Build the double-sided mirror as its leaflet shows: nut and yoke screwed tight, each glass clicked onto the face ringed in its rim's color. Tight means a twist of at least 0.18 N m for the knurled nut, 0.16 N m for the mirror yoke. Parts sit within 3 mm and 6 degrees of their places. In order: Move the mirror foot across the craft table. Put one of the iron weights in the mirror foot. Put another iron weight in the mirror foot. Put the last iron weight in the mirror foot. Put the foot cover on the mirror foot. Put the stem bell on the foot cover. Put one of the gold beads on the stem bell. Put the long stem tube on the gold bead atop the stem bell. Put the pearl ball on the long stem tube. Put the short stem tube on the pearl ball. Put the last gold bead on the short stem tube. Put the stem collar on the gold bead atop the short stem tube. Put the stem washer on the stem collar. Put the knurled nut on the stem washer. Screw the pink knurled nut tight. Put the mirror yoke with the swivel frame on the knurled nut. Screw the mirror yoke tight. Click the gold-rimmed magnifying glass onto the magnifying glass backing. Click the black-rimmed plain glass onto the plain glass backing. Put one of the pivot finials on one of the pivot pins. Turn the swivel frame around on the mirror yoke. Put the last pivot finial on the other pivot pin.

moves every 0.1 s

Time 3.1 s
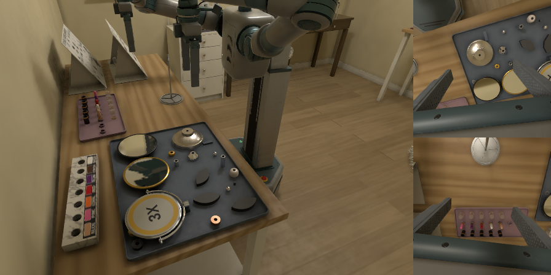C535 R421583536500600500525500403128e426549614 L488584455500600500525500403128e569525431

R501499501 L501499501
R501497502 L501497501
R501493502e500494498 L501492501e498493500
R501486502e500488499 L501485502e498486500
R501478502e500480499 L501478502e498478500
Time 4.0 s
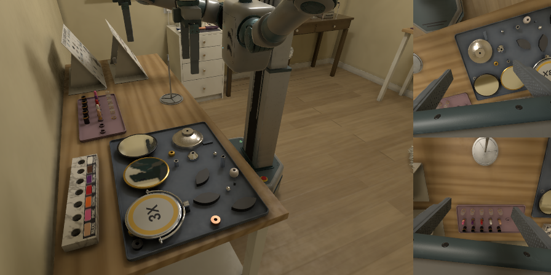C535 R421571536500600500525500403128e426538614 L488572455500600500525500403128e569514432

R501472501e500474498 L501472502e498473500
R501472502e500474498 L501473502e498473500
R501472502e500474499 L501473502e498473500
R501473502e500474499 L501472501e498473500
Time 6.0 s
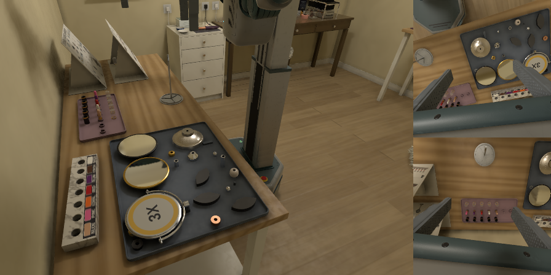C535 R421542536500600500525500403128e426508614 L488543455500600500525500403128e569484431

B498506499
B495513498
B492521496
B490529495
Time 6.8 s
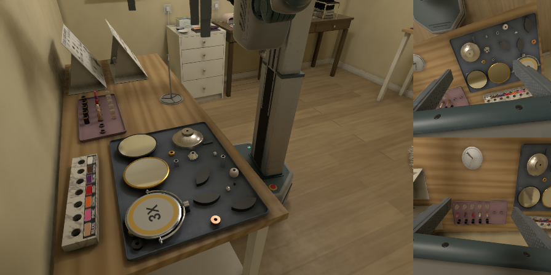C535 R432542520500600500523500403128e440508598 L498543438500600500523500403128e579484411

B480557490
B478560489
B477563489
B477565489
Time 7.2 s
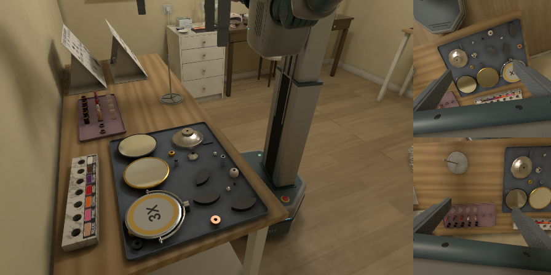C535 R446542502500600500520500402128e455508579 L508543417500600500520500402128e588484389

B477567489
B477566489
B477565489
B477563489
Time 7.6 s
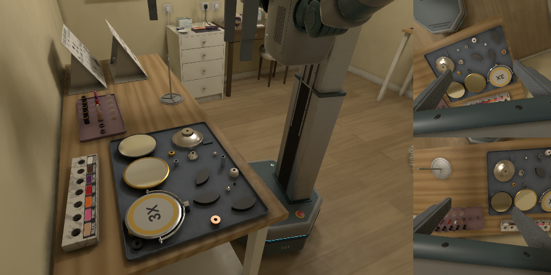C535 R459542480500600500516500401128e471508558 L519543394500600500516500401128e598484363

B478561489
B480557490
B481553491
B483547492
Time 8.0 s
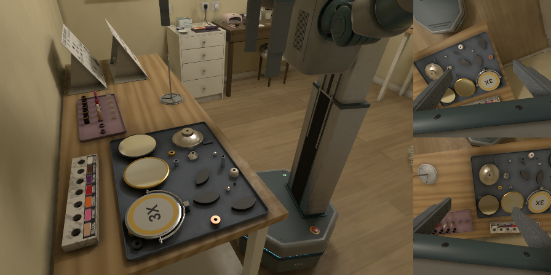C535 R471542462500600500514500401128e485508539 L528543374500600500513500401128e605484341

B485541493
B488535494
B490529495
B492521496
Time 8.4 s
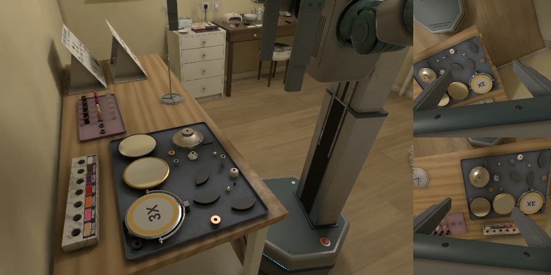C535 R478542450500600500512500401128e493508527 L533543361500600500512500401128e610484326

B495513498
B498506499
hold
hold
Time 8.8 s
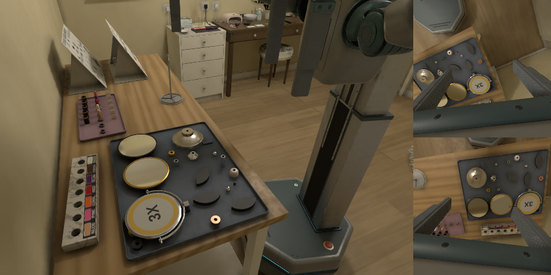C535 R479542448500600500511500401128e495508524 L534543358500600500511500401128e611484323

hold
hold
hold
hold
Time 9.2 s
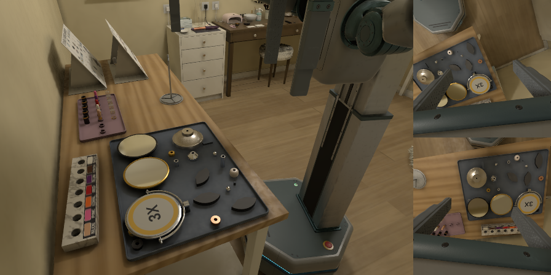C535 R479542447500600500511500401128e495508524 L534543358500600500511500401128e611484323

hold
hold
hold
hold
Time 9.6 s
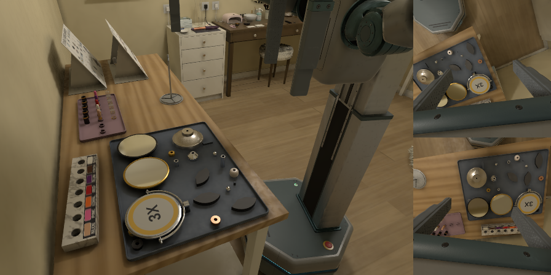C535 R479542448500600500511500401128e495508524 L534543358500600500511500401128e611484323

hold
R499506514e500496516
R495513528500500500493e500493531
R491521544e503486551
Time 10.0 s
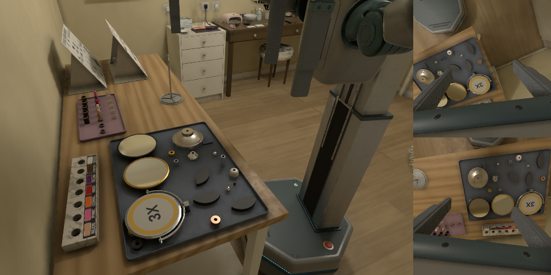C535 R478544451500600501511501401121e495507529 L534543358500600500511500401128e611484323

R490526553499500500491e506484558
R489529558e509484562
R490530560500500500489e508496559
R489530560e507509557
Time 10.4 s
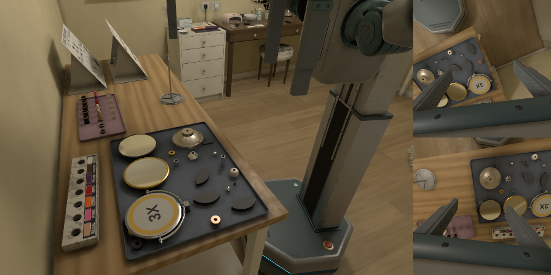C535 R474553469500600500511500401101e498502550 L534543358500600500511500401128e611484323

R489531560500500500487e506519554
R489532560
R489531561500500500487
R489531560
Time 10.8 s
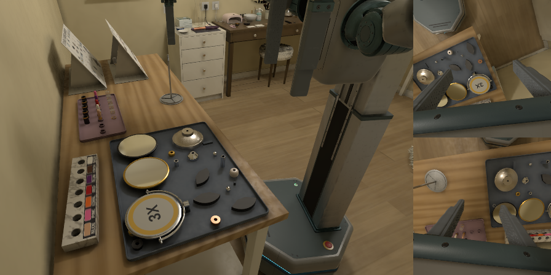C535 R470564489500600500511500401075e500509569 L534543358500600500511500401128e611484323

R489530560500500500496
R489530559
R488530559e517519542
R488530560
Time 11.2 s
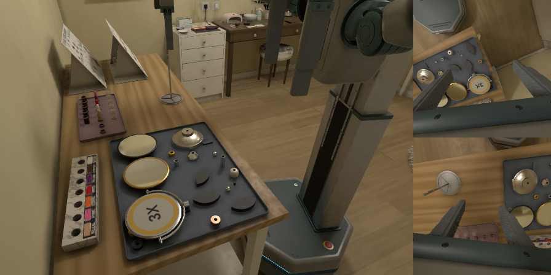C535 R465575509500600499511499401071e505517585 L534543358500600500511500401128e611484323

R488529561
R489527561
R488525561
R490521556
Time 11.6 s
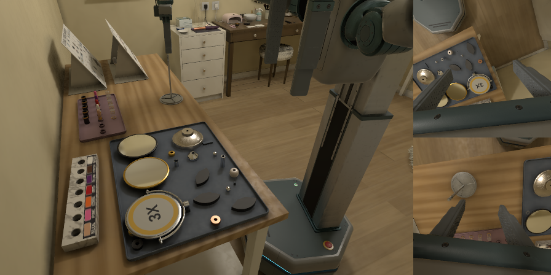C535 R461585530500600499511499401071e512523598 L534543358500600500511500401128e611484323

R491516550
R493512540
R494509532
R497505519
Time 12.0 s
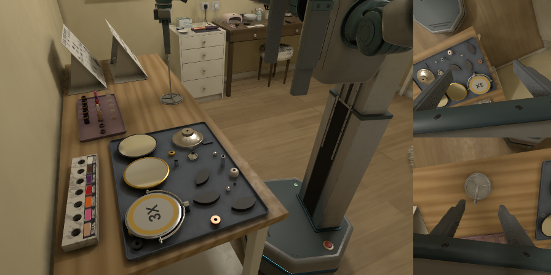C535 R458590545500600499511499401071e518527606 L534543358500600500511500401128e611484323

R499502510
hold
hold
hold
R501499500
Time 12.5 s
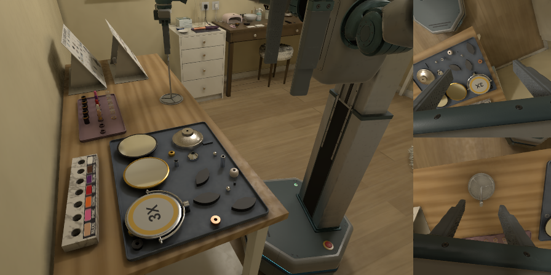C535 R457591547500600500511500401071e519528607 L534543358500600500511500401128e611484323

hold
R501498500
hold
R502498500
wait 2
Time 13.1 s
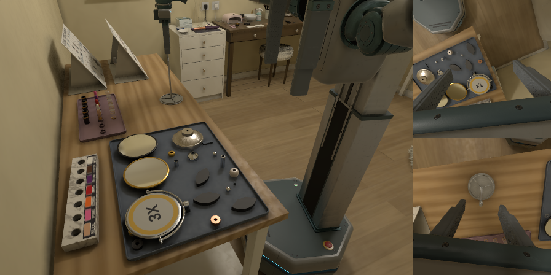C535 R457590547500600500511500401071e519528607 L534543358500600500511500401128e611484323

hold
R500507501
R500515502500500500494e499503499
R499521503
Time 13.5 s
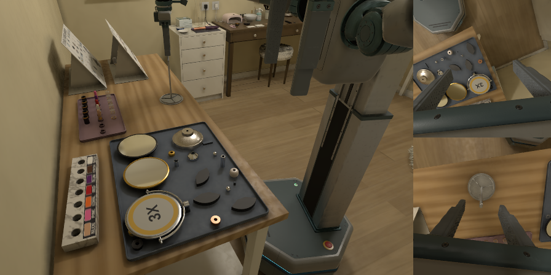C535 R457594547500600500511500401065e519528607 L534543358500600500511500401128e611484323

R499522503500501500481
R500522502
R501523501500500500488
R501522501500500500500
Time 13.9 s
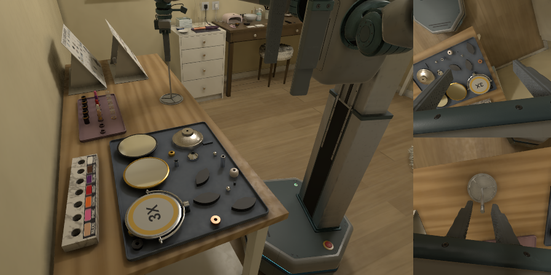C535 R457601548500600500511500401040e518531607 L534543358500600500511500401128e611484323

R501520501
R501513501
hold
hold
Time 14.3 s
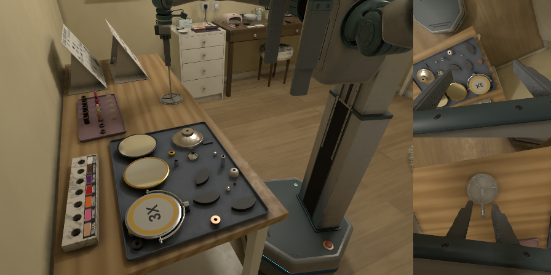C535 R457606548500600500511500401040e518534607 L534543358500600500511500401128e611484323

hold
R501499500500500500461
hold
hold
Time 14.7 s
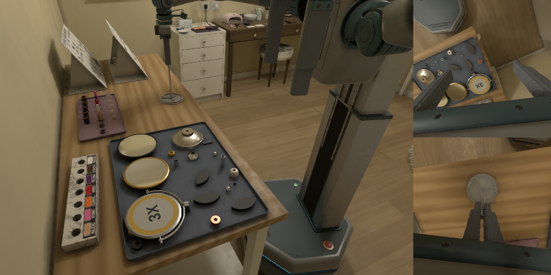C535 R457606548500600500511500401008e518534607 L534543358500600500511500401128e611484323

hold
R501497501
R502486500
R503474498500499500500
R508464486500496500500
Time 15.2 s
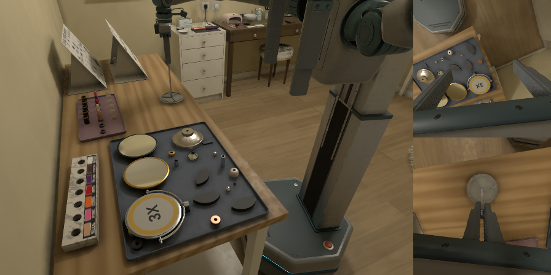C535 R457603548501600500511500401008e518533607 L534543358500600500511500401128e611484323

R516462473500492501500
R524472458499489501500
R529484450499487501500e486491482
R531494446499486500500e483493478
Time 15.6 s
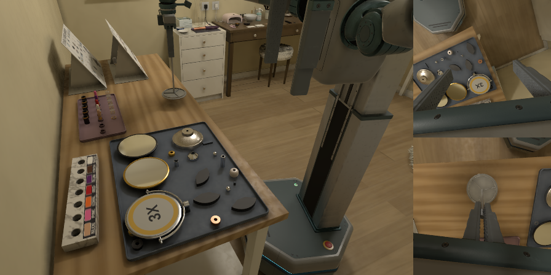C535 R463594536500600500522500402008e516528604 L534543358500600500511500401128e611484323

R531497445500486499500
R531498445500486499500
R531499446500486500500
R528505452499487500500
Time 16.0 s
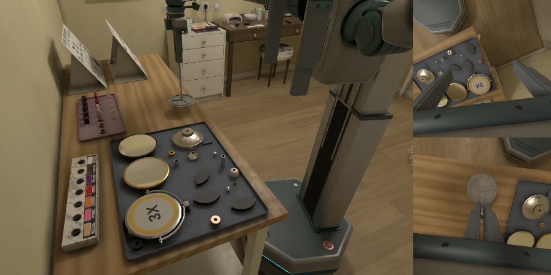C535 R474594517500600500538500407008e509527594 L534543358500600500511500401128e611484323

R524513460499489500500
R517521474500493499500
R510524487500496500500
R504521496500498500500
